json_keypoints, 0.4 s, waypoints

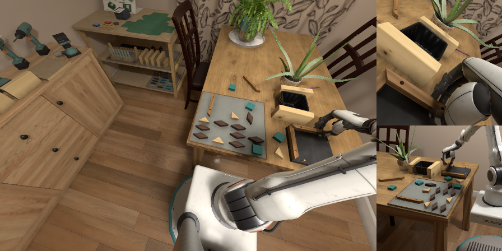R 529 -422 58, 2 0 -100, 100 0 2, 16, tips 22 48 176, 33 85 178, 9 85 178, -15 61 79, -31 60 72. Base. Camera 7 173 669, 50 14 -85, 27 -96 0
{"arm": {"points": [526.0, -422.6, 178.3, 511.0, -422.2, 57.9, 546.6, -422.2, 58.7], "thumb": [21.6, 48.0, 176.0], "index": [33.4, 84.8, 177.6], "middle": [9.1, 85.1, 177.6], "ring": [-14.7, 61.2, 79.1], "little": [-31.3, 59.6, 71.8]}, "base": [0.0, 0.0, 0.000]}

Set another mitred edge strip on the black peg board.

{"arm": {"points": [528.3, -425.1, 178.1, 519.2, -423.7, 58.0, 540.4, -423.9, 58.2], "thumb": [24.6, 71.1, 168.0], "index": [31.6, 73.7, 173.8], "middle": [7.8, 74.2, 172.5], "ring": [-15.1, 61.7, 78.7], "little": [-30.6, 59.5, 71.7]}}
